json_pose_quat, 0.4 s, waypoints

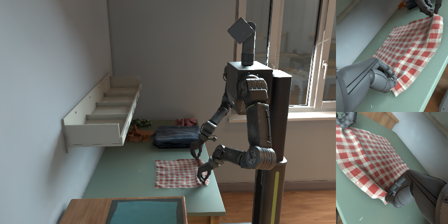R 292 -157 29, 0 0 -100, 93 37 0, 0, tips 13 28 104, 17 39 104, 3 37 105, -10 38 102, -23 40 92. L 271 97 26, 0 0 -100, -94 35 0, 0, tips 13 -38 102, 18 -46 104, 3 -47 104, -10 -44 102, -23 -46 92. Base. Camera 453 1501 867, 0 -95 -31, -100 0 -2
{"right": {"position": [0.292, -0.157, 0.029], "rotation": [0.001, 0.560, 0.829, 0.002], "gripper": 0.000, "thumb": [0.013, 0.028, 0.104], "index": [0.017, 0.039, 0.104], "middle": [0.003, 0.037, 0.105], "ring": [-0.010, 0.038, 0.102], "little": [-0.023, 0.040, 0.092]}, "left": {"position": [0.271, 0.097, 0.026], "rotation": [0.002, 0.572, -0.820, 0.001], "gripper": 0.000, "thumb": [0.013, -0.038, 0.102], "index": [0.018, -0.046, 0.104], "middle": [0.003, -0.047, 0.104], "ring": [-0.010, -0.044, 0.102], "little": [-0.023, -0.046, 0.092]}, "base": [0.000, 0.000, 0.000]}

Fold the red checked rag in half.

{"right": {"position": [0.293, -0.158, 0.036], "gripper": 0.001, "thumb": [0.014, 0.039, 0.100], "index": [0.017, 0.033, 0.101], "middle": [0.004, 0.034, 0.103]}, "left": {"position": [0.271, 0.097, 0.032], "thumb": [0.014, -0.043, 0.100], "index": [0.018, -0.043, 0.103], "middle": [0.003, -0.045, 0.104], "ring": [-0.010, -0.043, 0.102], "little": [-0.023, -0.045, 0.092]}}
